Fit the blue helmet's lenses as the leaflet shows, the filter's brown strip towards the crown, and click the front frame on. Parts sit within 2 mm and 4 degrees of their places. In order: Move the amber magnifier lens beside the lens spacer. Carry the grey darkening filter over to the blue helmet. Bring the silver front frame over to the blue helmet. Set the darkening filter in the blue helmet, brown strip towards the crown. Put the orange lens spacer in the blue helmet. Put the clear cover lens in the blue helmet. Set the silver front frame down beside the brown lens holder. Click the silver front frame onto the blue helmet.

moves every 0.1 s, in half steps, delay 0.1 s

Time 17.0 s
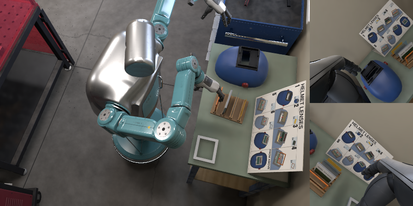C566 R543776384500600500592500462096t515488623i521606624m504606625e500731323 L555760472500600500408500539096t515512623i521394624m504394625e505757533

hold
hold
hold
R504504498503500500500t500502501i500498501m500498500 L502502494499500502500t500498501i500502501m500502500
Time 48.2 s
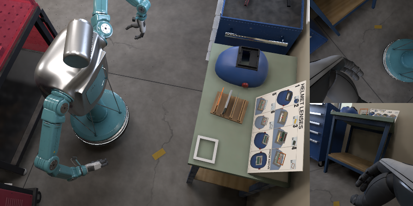C566 R391938342531581549594467495019t516529625i521564625m504564625e343839320 L440856533422562504441423525070t515496625i521411626m504411625e407771563

R500540500e505540496 L500540500e508522483
R500542500e504540495 L500540500e508522483
R500542500e504542495 L499542502e508524483
R499542502e505540496 L500544500e511524483
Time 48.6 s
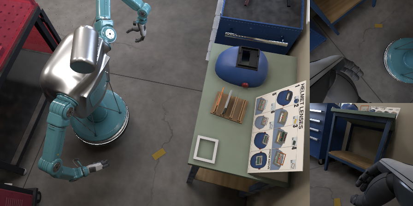C566 R391947342531581549594467495019t516529625i521564625m504564625e344847319 L440864533422562504441423525070t515496625i521411626m504411625e408775559

R500540500e506538495 L500540500e509522482
R500540500e505538494 L500538500e507522481
R500542500e506540495 L500540500e509524482
R500540500e506538495 L500540500e509524482
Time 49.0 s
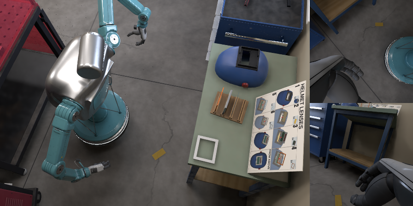C566 R391956342531581549594467495019t516529625i521564625m504564625e345856318 L440873533422562504441423525070t515496625i521411626m504411625e410780556

R501538498e505538496 L499540502e509524482
R500540500e505540496 L498540499e512524481
R500540500e505540496 L498540499e510522480
R500540500e505540496 L500540500e512522479
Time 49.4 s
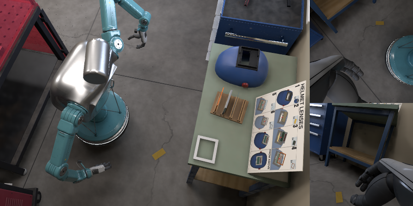C566 R391964342531581549594466495019t516529625i521564625m504564625e347864317 L440882533422562504441423525070t515496625i521411626m504411625e412785552

R501536498e504536495 L499536502e508522476
R503528500e502528491 L500528500e502520474
R503518500e501520493 L500520500e503512480
R500510500498500499500 Le504502488
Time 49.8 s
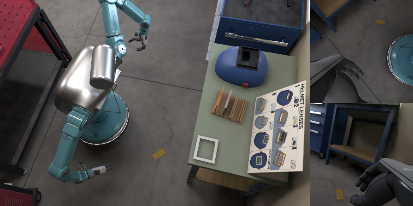C566 R391971342531581549594467495019t516529625i521564625m504564625e348872316 L440889533422562504441423525070t515496625i521411626m504411625e414790546

L499504502
R500502500
hold
hold
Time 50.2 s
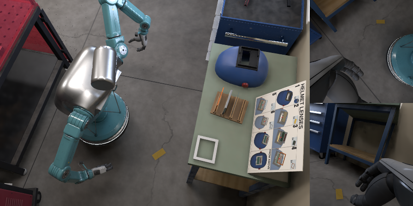C566 R392972342532581549594466495019t516529625i521564625m504564625e347873316 L440890533422562504441423525070t515496625i521411626m504411625e414790545

hold
R500498500 L500498500
R500492500e495494504 L500492500500500497500e500488500
R501482498e489486507 L500484500e498478503
R500474500501500498500e488478509 L497474500e498474509
R502466501e489470507 L497466500e499468512
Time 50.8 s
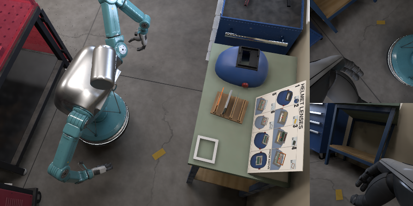C566 R392970342532581549594466496019t516529625i521564625m504564625e346871316 L440888533423563504440424525070t515496625i521411626m504411625e414788545

R502458501498500499500e488460506 L499458502e496462512
R500450500e485452503 L500452500e491460511
R500450497e483450502 L500450500e490462510
R501454498e486458505 L500456500e491464511
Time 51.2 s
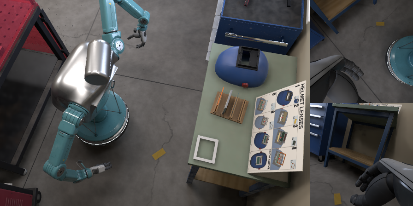C566 R392961342533581548593465496019t516529625i521564625m504564625e344863317 L440879533423563504440424525070t515496625i521411626m504411625e412780547

R500460500e488462506 L500460500e495466514
R500460500e491462505 L500460500e495466514
R499462502e491464505 L500462500498500499500e496468515
R502460501e489462507 L500460500e495466514
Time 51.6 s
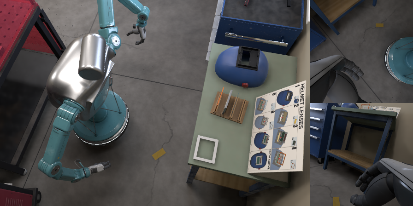C566 R392951342533581548594465496019t516529625i521564625m504564625e341853318 L440869533423563504440424525070t515496625i521411626m504411625e411773550

R502460501e489464507 L500460500e496466515
R500458500e489460507 L500458500e496466515
R498460499e489462507 L500460500e498468516
R498458499e489460507 L500458500e497466513
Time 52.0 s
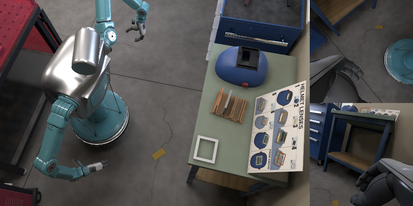C566 R392942342533581548593465496019t516529625i521564625m504564625e338845319 L440860533423564504439425526070t515496625i521411626m504411625e410765553

R500458500e491462505 L500460500e497466513
R500458500e491460505 L500458500e497468513
R500460500e492462507 L500460500e497468513
R499458502e492462507 L500458500e497466513
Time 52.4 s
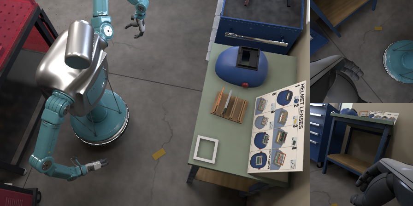C566 R392933342533581548593465496019t516529625i521564625m504564625e336837321 L440851533423563504439425526070t515496625i521411626m504411625e409758556

R499458502e492460507 L500456500e499466512
R500458500e492460507 L500458500e499466512
R500456500e491460505 L500456500e499466512
R500454500e491458505 L500454500502500501500e499466512
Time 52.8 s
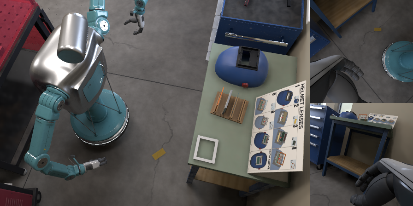C566 R392924342533581548593465496019t516529625i521564625m504564625e335828322 L440842533423563504439425526070t515496625i521411626m504411625e408751559

R497456500e491460505 L500456500e499466512
R499460502e492462507 L502460501e500468510
R500462500502500501500e494464505 L500460500e500468510
R498460499e494462505 L501460498e500468510
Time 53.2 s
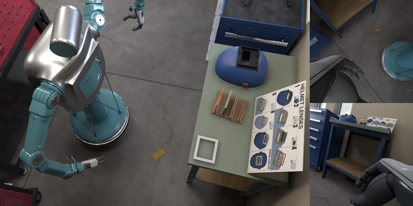C566 R392915342533581548593465496019t516529625i521564625m504564625e333819323 L440833533422563504440424525070t515496625i521411626m504411625e408743561

R498462499e495464506 L500462500e501468508
R499468502e495468509 L500468500e503470510
R500476503e499476512 L501474498e505476509
R500484500e499484507 L501484498e505484506
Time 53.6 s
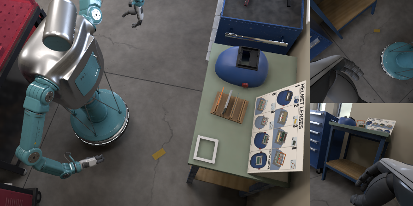C566 R392907342532581549594465495019t516529625i521564625m504564625e332812325 L440825533422563504440424525070t515496625i521411626m504411625e408737563

Le504492501
L500498500
hold
hold
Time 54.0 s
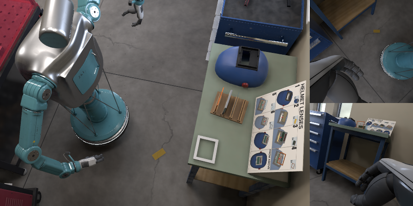C566 R392905342532581549594465495019t516529625i521564625m504564625e332810326 L440823533422563504440424525070t515496625i521411626m504411625e409734564

hold
hold
Re506494495
Re516492489
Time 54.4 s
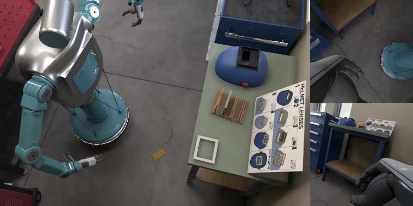C566 R392905342532581549594465495019t516529625i521564625m504564625e332810326 L440823533422563504440424525070t515496625i521411626m504411625e409734564

Re523490487
Re523492487
Re523492490
Re523492490
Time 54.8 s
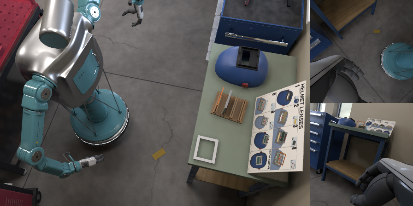C566 R392905342533581549594465495019t516529625i521564625m504564625e336808324 L440823533422563504440424525070t515496625i521411626m504411625e409734564

R500500500e525492491
Re526494492 L500500500500500503500
Re528494494
Re528494494
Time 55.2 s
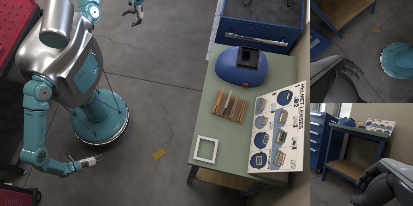C566 R392905342533581549594465495019t516529625i521564625m504564625e341807322 L440822533422562504441423525070t515496625i521411626m504411625e409734564

Re528494494
R500494500500500503500 L503498500498500499500
R502482497499502504500 L506496495497498498500
R505466491497506508500 L510492490495498496500
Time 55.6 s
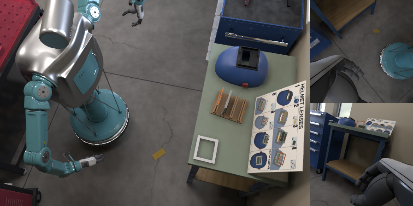C566 R392904342532581549594466495019t516529625i521564625m504564625e346806320 L440822533422562504440424525070t515496625i521411626m504411625e409735564

R509442485494510511500 L515486484494498495500
R512422481493514512500 L523480477489496494500
R515410481493516515500 L529476469485494493500
R519406482493516515500 L535472464482494491500
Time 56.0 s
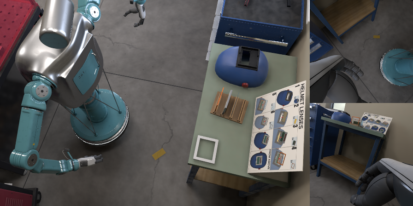C566 R394891338529586542596474488019t516529625i521564625m504564625e339792315 L444819528424565498437428528070t515496625i521411626m504411625e409735564

R520404480493514515500 L539470462483494489500
R518416483495512514500 L536472467485496491500
R511444489497508510500 L523482477489496494500
R506468492498506506500 L513490487492498497500
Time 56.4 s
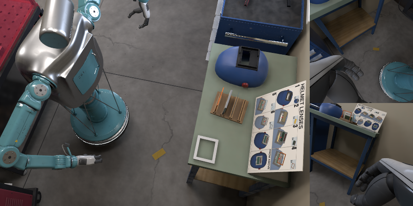C566 R397872334523591535596484479019t516529625i521564625m504564625e326774314 L452813521429569487431436534070t515496625i521411626m504411625e409738565

R505478494498504503500 L507492491495498496500
R505478496498504503500 L507494491497498498500
R505478496499504504500 L509494492497498498500
R504478495499504504500 L509494492496498499500
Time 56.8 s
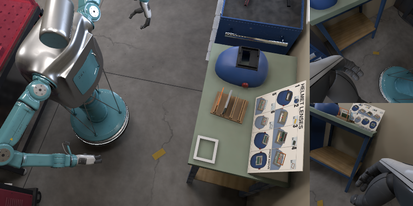C566 R398867333521592533596487476019t516529625i521564625m504564625e322770316 L454812518431570484429439535070t515496625i521411626m504411625e410739566

R503478490498504503500e476496512 L510494490494498498500e503502502
R503478492498502503500e467506517 L509494489e504504505
R504476495498502503500e456518524 L507492491497500498500e503504502
R502478497499504504500e448532531 L509492492495500496500e500504503
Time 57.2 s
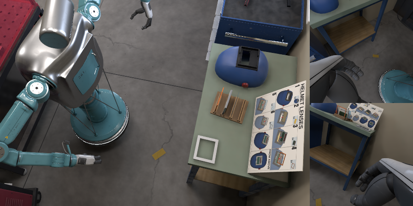C566 R399862331519593531596489474019t516529625i521564625m504564625e317769318 L456810516432571481428441536070t515496625i521411626m504411625e410740566

R507480501500504503500e456538531 L508494493495498496500
R510478500499504502500e471524521 L508496493497498498500
R507480498498504503500e483510512 L509496492496498499500
R506478495498504503500 L510494490496498499500
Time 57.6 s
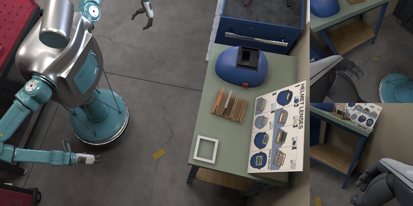C566 R400858331517594530595492471019t516529625i521564625m504564625e309775324 L458809514434572478427443538070t515496625i521411626m504411625e411741566

R505478494498504503500 L507494491497498498500
R505478494498504503500 L507494491497498498500
R505478496499504504500e494492501 L509494492495500496500
R509458495498506506500e500484497 L518488483491498495500
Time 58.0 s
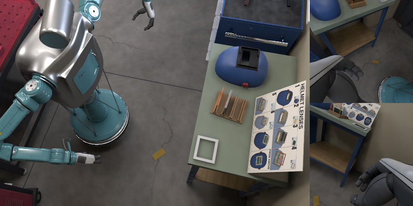C566 R400853330515595528595494469019t516529625i521564625m504564625e306776325 L460808512435572475425446538070t515496625i521411626m504411625e411742566

R515430491497510510500e500474497 L529478469486496492500e505506504
R526420500501510508500e508480493 L535472461482494491500e513518503
R539428518508508503500 L537470463482494491500
R549438535514504498500 L537470463482494491500
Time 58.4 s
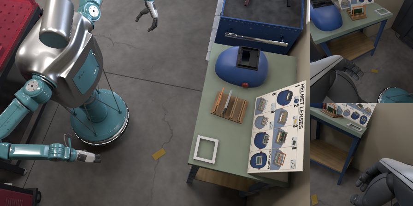C566 R405839329512595528593499463019t516529625i521564625m504564625e307772325 L466803505440572466421454541070t515496625i521411626m504411625e413744567

R554446547518502493500 L535470461481494488500
R558450552522500492500 L536472460481492488500
R561450552522500492500 L538472461482492491500
R562450551522500492500 L538472461482494491500
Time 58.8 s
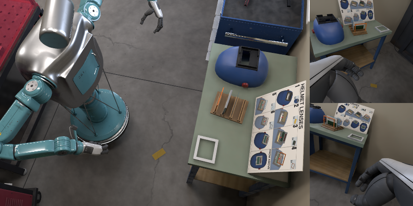C566 R417827340516590540592501461019t516529625i521564625m504564625e314771320 L474797496448571453416466543070t515496625i521411626m504411625e417749567

R562450553523500490500 L535474461480494490500
R562450553521500489500 L537474463481494488500
R561450555520500490500 L537474463483494489500
R561450555522500492500 L538472461482494491500
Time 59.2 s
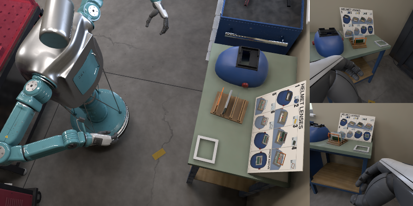C566 R430816352522582554592500461019t516529625i521564625m504564625e326769314 L482791488455568442412479543070t515496625i521411626m504411625e422754567

R558452555523500490500 L538472461480492490500
R558454555523500490500e564480486 L535470461481492488500
R558454552523500490500 L533472460483494489500
R558454550520500490500 L533476464485496491500
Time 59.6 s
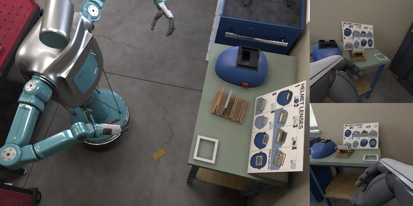C566 R443805364527570566592501462019t516529625i521564625m504564625e340766310 L490784479463562431409491541070t515496625i521411626m504411625e428760566

R553460549519500492500 L528482471486496495500
R542466540516502492500 L519486482491496495500
R528474526511502496500 L511490489494496495500
R515484514505500496500 L505494494
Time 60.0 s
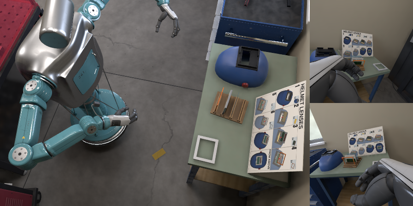C566 R454797374531559574592501461019t516529625i521564625m504564625e354764310 L496780473468558425408498539070t515496625i521411626m504411625e433766563

hold
L501500498
hold
hold
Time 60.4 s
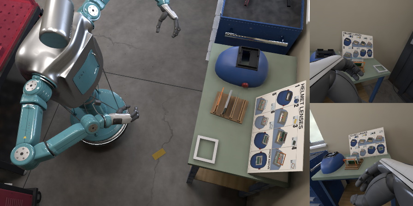C566 R455795375531558575592500462019t516529625i521564625m504564625e356764310 L496780472468557424408499538070t515496625i521411626m504411625e434767563

B504500500
B514500500
B526500500
B537500500
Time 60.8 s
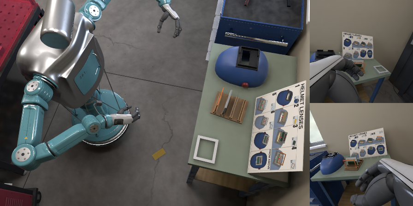C566 R458795374531558575592500462019t516529625i521564625m504564625e358764309 L500779471469557424407500538070t515496625i521411626m504411625e436767562

B546500500
B553500500
B559500500
B562500501
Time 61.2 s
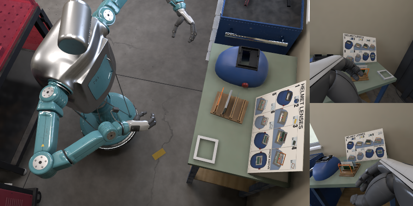C566 R478795365531558575592500462019t516529625i521564625m504564625e376764301 L520780463469557424407500538070t515496625i521411626m504411625e454767555

B563500501
B561500500
B558500500
B552500500
